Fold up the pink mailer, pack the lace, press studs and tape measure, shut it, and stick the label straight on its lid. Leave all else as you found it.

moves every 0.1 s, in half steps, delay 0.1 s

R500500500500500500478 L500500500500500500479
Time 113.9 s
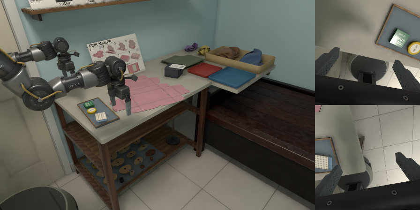C531 R450636462500600500570500428110e387588417 L364632540500600500570500428110e296589504

R485502505500504500500 L483506498500502500500
R461506513500508500460 L459516494500508500460
R441506519500510500466 L439522492500512500473
R436504522500512500460 L432524491500512500464
R437504523500514500472 L430526489500512500500
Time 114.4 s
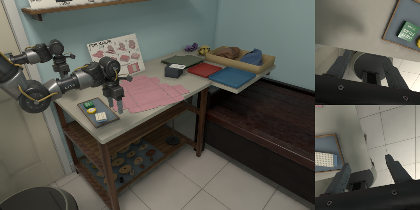C531 R442637465500600500566500425064e383590416 L355636539500600500565500424059e290592501

R437506523500512500464 L432528491500514500468
R437508523500512500500 L432526491500514500500e451514462
R436508525500512500471 L433526489500512500472
R437506523500514500500 L435524488500512500500
R441504522500512500500 L437522491500512503500
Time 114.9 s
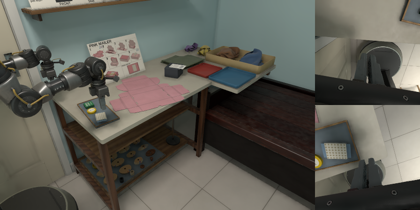C531 R425638471501600500556499417000e375593414 L338643536500600500556500417000e276596492

R457504514501508501500 L455516493500508503500
R480502506 L480506498500504500500
hold
hold
hold
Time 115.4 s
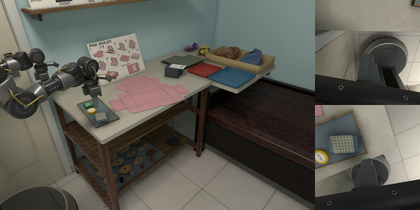C531 R418639474500600500552500415000e371594412 L330645535500600500552500414000e269597487

hold
hold
B500500497
B501500491
B501500484
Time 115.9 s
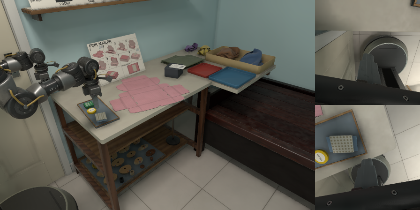C531 R418639473500600500552500414000e371594412 L331645535500600500551500414000e270597487

B502500477
L501500499 B502500471
B503500466
R501500499 B503500461
B503500454
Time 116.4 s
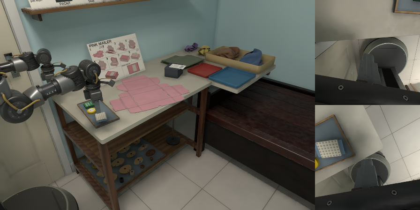C531 R423639461500600500543500410000e370594406 L342645532500600500543500409000e276597490

L501500499 B504500449
R500500497500502500500 L501500499 B504500445
B505500440
B505500435
B505500430
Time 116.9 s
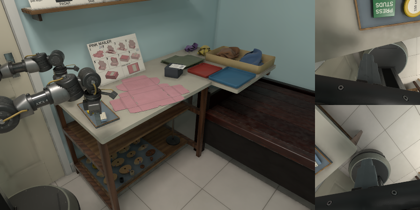C531 R429639436500600500523500403000e366594394 L364645521500600500523500403000e290597494

B505500428
B506500425
B506500420
L501500499 B506499419
B507499416
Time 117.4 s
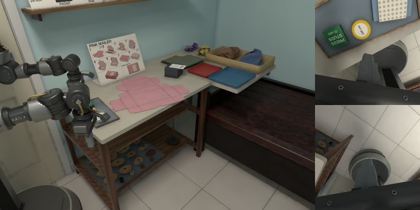C531 R428639396500600500492500400000e354594374 L393645498500600500492500400000e316597494

R499500499 B507499416
B506499414
B506499413
B507499413
B507499414
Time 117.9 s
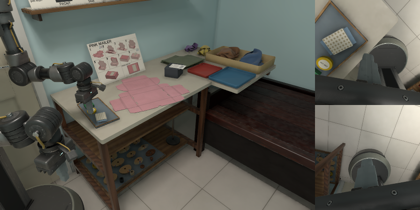C531 R417639362500600500464500407000e341594363 L412645469500600500464500407000e334597489

B507499413
B506499414
B506499416
B506499420
B506499422
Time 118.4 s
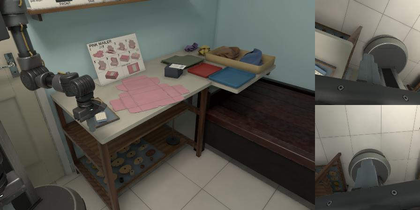C531 R390639327500600500434500425000e318594353 L422645429500600500434500425000e358597472

B506499425
B505499429
B505500433
B505499435
B505500439
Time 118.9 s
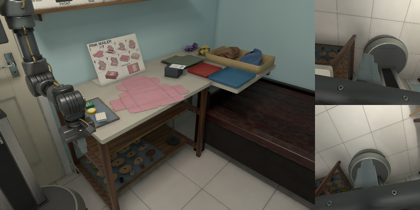C531 R366639309500600500418500443000e303594352 L421645401500600500418500442000e368597460

B504500445
B503500450
R501498501 L500500503 B503500455
B503500460
B502500466
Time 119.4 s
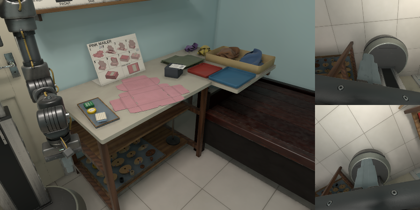C531 R344639299500600500409500459000e290594353 L415645379500600500409500459000e375597446

B502500472
R501500501 B502500478
L501500501 B501500485
R503500500 B500500491
hold
